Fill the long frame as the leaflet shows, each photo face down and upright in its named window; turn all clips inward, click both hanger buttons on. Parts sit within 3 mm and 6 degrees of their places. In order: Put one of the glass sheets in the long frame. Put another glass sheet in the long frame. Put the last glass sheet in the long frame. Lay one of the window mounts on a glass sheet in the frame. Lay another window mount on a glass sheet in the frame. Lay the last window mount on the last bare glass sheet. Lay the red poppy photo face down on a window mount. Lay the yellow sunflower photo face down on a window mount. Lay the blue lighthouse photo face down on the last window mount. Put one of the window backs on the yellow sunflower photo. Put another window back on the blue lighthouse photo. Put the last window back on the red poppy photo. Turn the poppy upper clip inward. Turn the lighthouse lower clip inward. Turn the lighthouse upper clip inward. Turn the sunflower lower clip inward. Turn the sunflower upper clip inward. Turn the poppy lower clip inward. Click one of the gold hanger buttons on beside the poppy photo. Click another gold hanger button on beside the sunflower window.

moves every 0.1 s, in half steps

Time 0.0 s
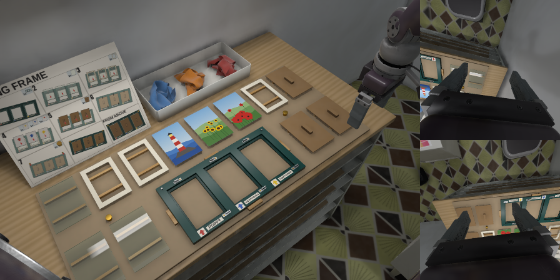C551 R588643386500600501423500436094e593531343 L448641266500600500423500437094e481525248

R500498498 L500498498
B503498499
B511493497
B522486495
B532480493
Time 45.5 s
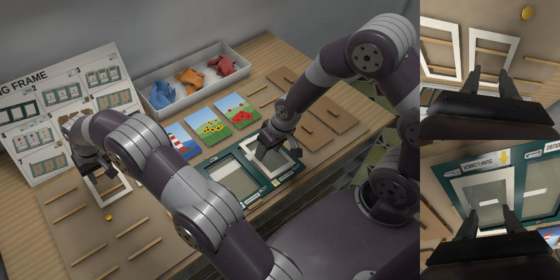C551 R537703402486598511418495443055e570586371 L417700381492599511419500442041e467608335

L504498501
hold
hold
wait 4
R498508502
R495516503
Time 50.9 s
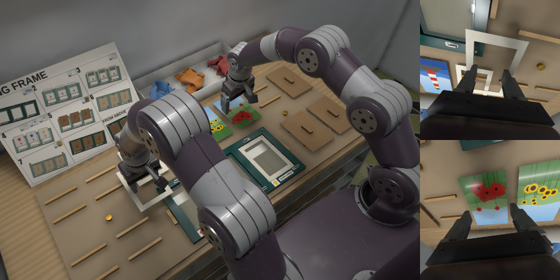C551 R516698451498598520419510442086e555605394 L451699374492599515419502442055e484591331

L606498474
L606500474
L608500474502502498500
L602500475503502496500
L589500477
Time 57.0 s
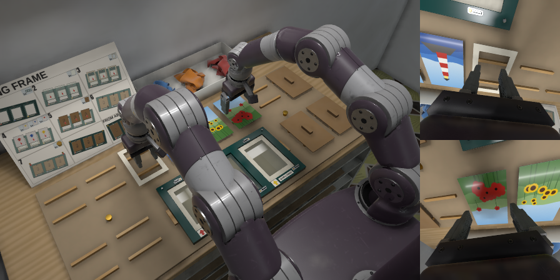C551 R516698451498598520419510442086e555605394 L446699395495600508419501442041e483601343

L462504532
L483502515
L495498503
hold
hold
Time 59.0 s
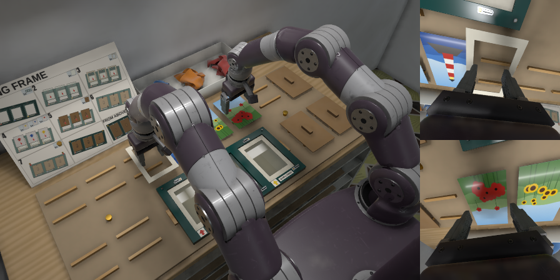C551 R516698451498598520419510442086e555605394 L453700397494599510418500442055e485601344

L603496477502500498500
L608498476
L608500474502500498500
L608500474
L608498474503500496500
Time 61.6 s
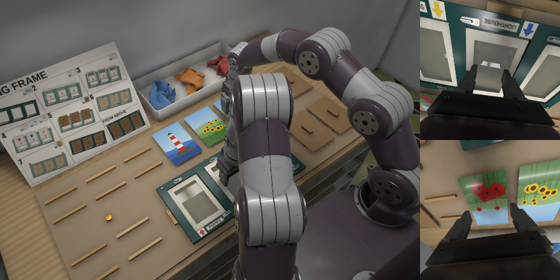C551 R517698451498598520419510442086e556607393 L512707383496599515418505443055e516589340

L499502494498500502500
L499504496493500503500
L499504496491500503500
L500504498493500503500
L500502500
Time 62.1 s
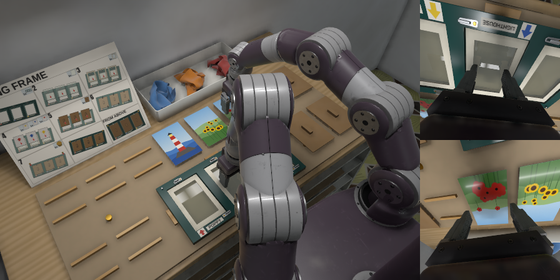C551 R517698451498598520419510442086e556607394 L512708382494599510418501443055e517591341

hold
hold
L500502500500500500500
L500502500500500500490
L500500500500500500490
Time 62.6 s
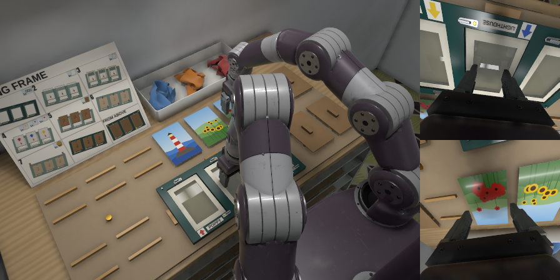C551 R517698451498598520419510442086e556607394 L512708382494599509418500443055e517591342

L500500500500500500490
L500500498500500500497
L500496498
L500490498
L500474500
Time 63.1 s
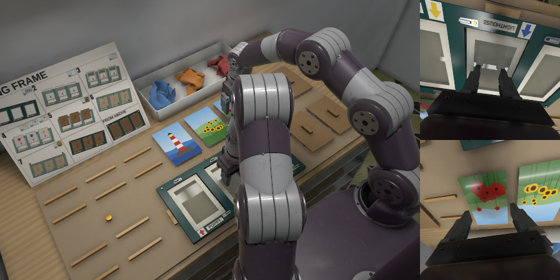C551 R517698451498598520419510442086e556607393 L512707383494599509418500443042e517590341

L500454498
L500456498
L500478498
hold
hold
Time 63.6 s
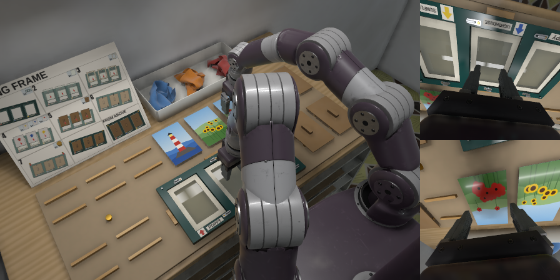C551 R517698451498598520419510442086e556607394 L512699383494599509418500443042e517586336

hold
L484496487500500500503
R500500498 L464492475500500500496
R498514498 L438490461
R497530495 L418488449498498498492
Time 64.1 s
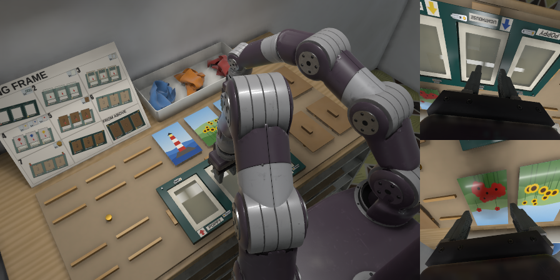C551 R516700451498598520419510442086e555607394 L504698378494599509418501443038e513584333

R498534498 L410488446496498497500
R502530500 L408486445496500499497
R513518506500500502500 L408486443496500501500
R522506512 L408486443496500501500
R524500512497500506500 L408486443496500499500
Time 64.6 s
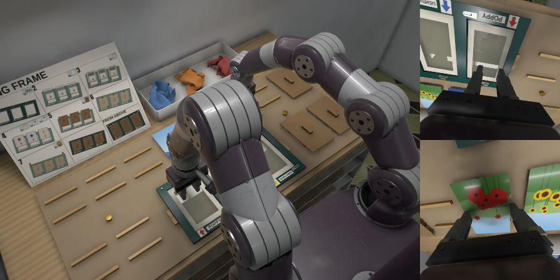C551 R518707452498598520419510442086e555611396 L481696364497600507418501443032e500581324

R520500512492500511500 L408486445496498499500
R518502511492500511500 L408486445496498501500
R516500511494500509500 L408486445496500501503
R513498506497500508500 L408486445496500499500
R511494504497500504500 L408488445496500499494
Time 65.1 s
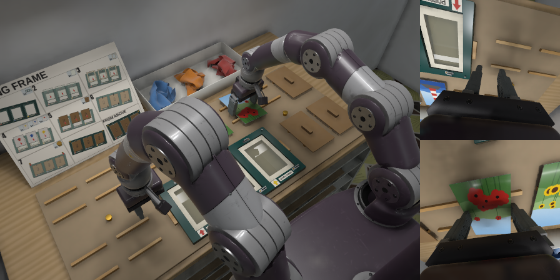C551 R522707455489598514419499442086e560611400 L452692348499600504418502442035e488582316

R513480506 L408486443496500501500
R517462509500500498500 L410486444496498501500
R526448515503500496500 L412486446496498501500
R533444520 L413486450496500501500
R539448523 L432488460496500501500
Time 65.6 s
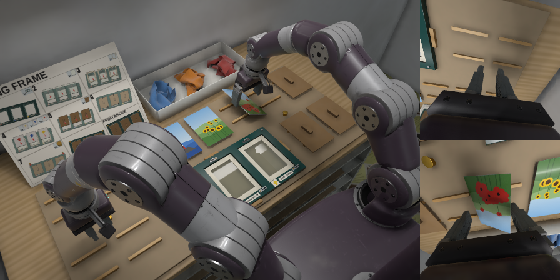C551 R525697457489598514419499442087e564605399 L429689334501600502419502442029e476587310

R533456522 L454490472496500501500
R518472513 L476494486
L493498495
R502498498
R502500498500500500460
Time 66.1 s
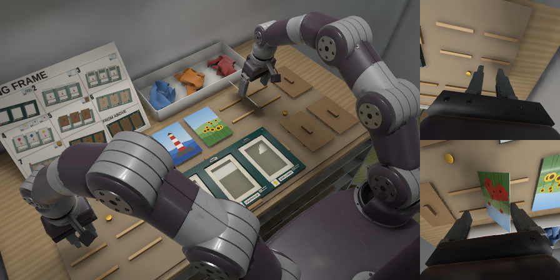C551 R531690461490598514419500442086e567603399 L421688329500600500419500442029e472589308

R502498498500500500460
R502498498500500500460
R502498498500500500460
R502500498500500500460
R502498500500500500490
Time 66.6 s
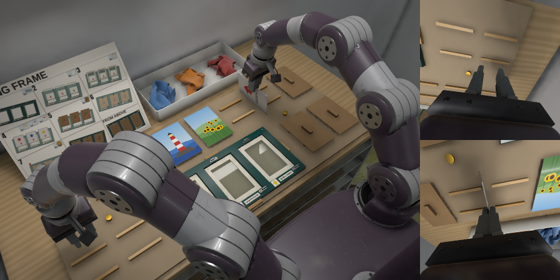C551 R531690461490598514419501442001e567603399 L421687329500600500419500442029e472589309

R501498496
R506476491
R509452483
R502448468499500504500
R489460449499500506500
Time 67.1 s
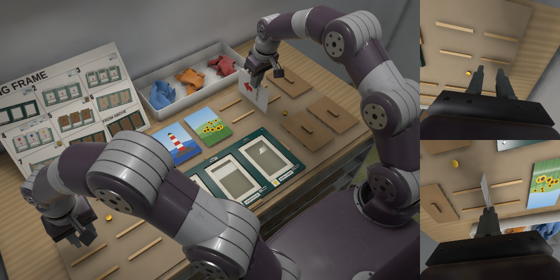C551 R531682457489598514419499442000e569597394 L421688329500600500419500442029e472589308

R470476428497500506500
R455488409495500507500
R448494402494500509500
R448496400494500509500
R450496400494500509500
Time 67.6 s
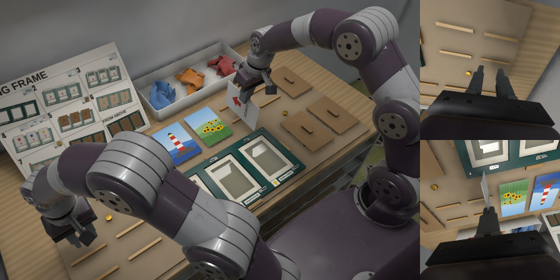C551 R519679433482598511419492442000e568588380 L421688329500600500419500442029e472589309

R450496402494500511500
R450500400494500511500
R448500400494500511500
R448502400492500511500
R448504400492500509500
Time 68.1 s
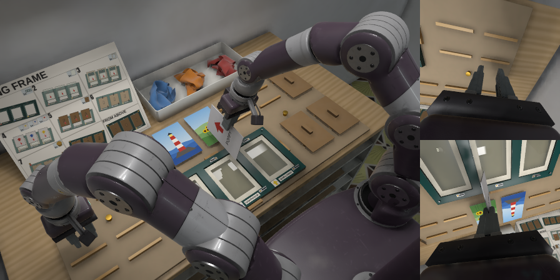C551 R505679406473596507420482443000e566584368 L421688329500600500419500442029e472589309

R448504400494500509500
R450506400494498511500
R450508402494498511500
R450508402494500511500
R450508400494500511500
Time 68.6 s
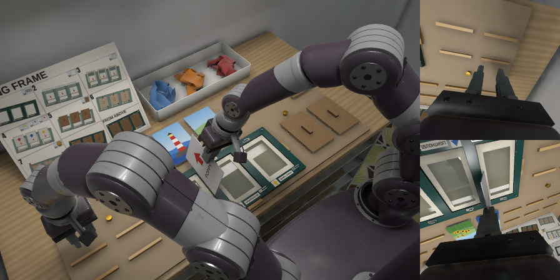C551 R491682379465594503422473444000e562584358 L421688329500600500419500442029e472589309

R452508404494500511500
R460506424494498509500
R475502447
R489500472497500504500
hold
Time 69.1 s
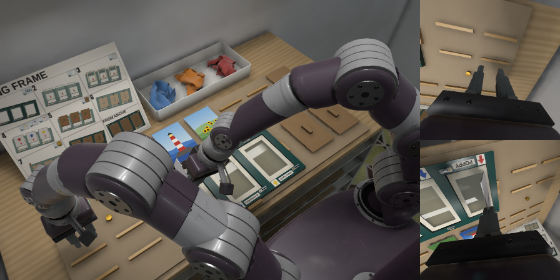C551 R482683361460591500424466444000e557586352 L420688329500600500419500442029e472589309

R500498498
hold
hold
hold
hold
L504498501
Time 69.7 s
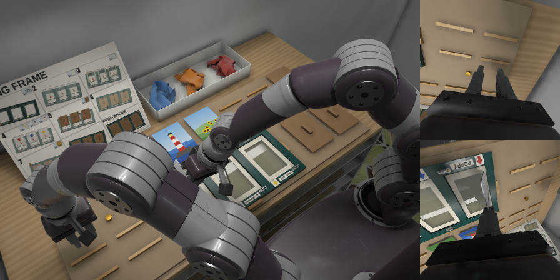C551 R481683361459591500424466445000e557586352 L421688329500600500419500442029e472589309

hold
hold
L502496500
hold
R503504496
R501514492
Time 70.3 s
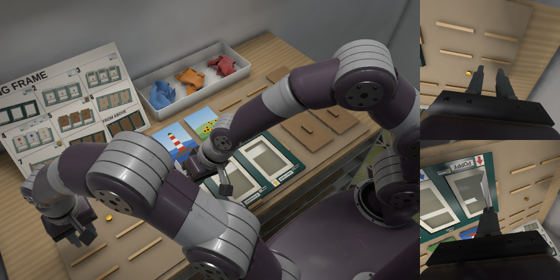C551 R481684361459591499424466445000e557586352 L421687329500600500419500442029e472589309

R501518492502498500500
R499514494
R501508492
R506502491498500502500
R507502495496500499500
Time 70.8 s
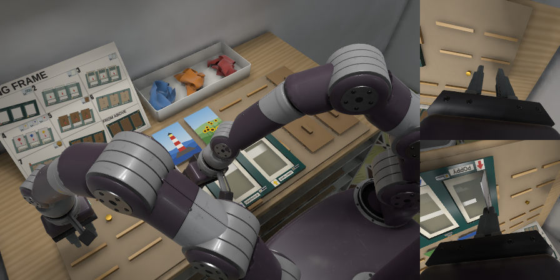C551 R481687358459591499425466444000e555587351 L421687329500600500419500442029e472589309

R502504500493500495500
R496506501491500494500
R494504499494500497500
R496502497
R498502498
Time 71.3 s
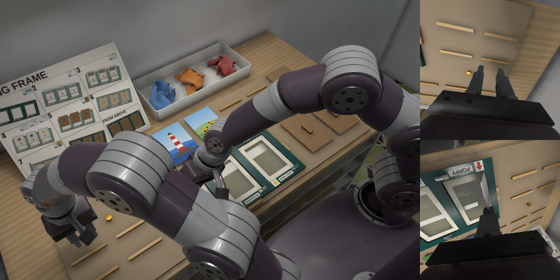C551 R480689359463593494424466445000e553589352 L421687329500600500419500442029e472589309

R500502498502500500514
hold
hold
R502500500500502502500
R509502506500502502508
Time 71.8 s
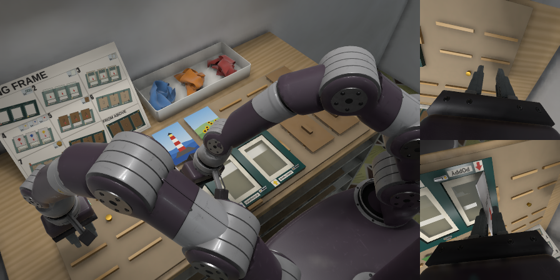C551 R480689359463593495423466446023e553589352 L421688329500600500419500442029e472589309

R525506519
R536514527500500500506
R538524527
R537532523
R529538517
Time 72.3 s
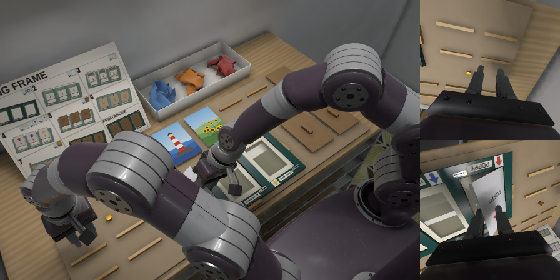C551 R489696365463593495423466446028e555590356 L421687329500600500419500442029e472589309

R522540512
R517538509
R513526506500500502505
R511510506
R511500506500500500497
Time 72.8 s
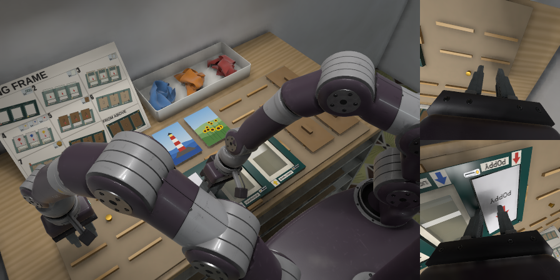C551 R492703368462592495423465446033e555596358 L421687329500600500419500442029e472589309

R511500504
R510494504
R509482506
R509468506
R510458504
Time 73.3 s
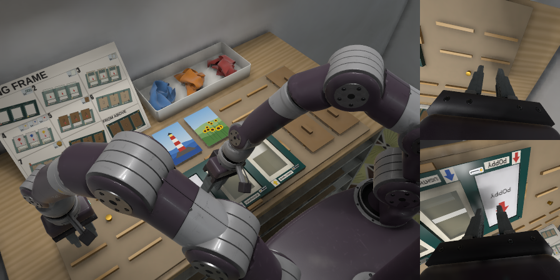C551 R494698369462592495423466446030e558593358 L421687329500600500419500442029e472589309

R506462501
R504482501
hold
hold
hold
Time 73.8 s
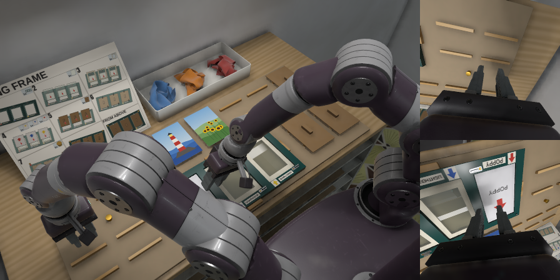C551 R494695369462593495423466446030e560590357 L421688329500600500419500442029e472589309

R502498514502500498507
R500498536505500495526
R497498564508500489500
R497500587511500486520
R497502597513500484500
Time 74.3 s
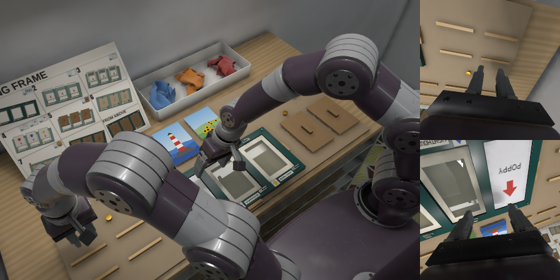C551 R493695385471596500421476444077e556591363 L420688329500600500419500442029e472589309

R497502599513500484509
R499502599513500482500
R499502599513500482500
R497504601515500484500
R497506599515500484500
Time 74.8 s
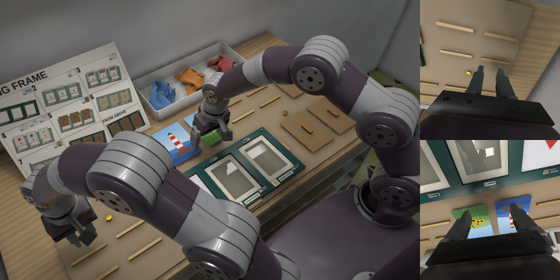C551 R492696413487599511419496442086e548599375 L421687329500600500419500442029e472589309

R497506597513502484500
R498506593513500484500
R497506573512500488500
R500504547509500493500
R500500522
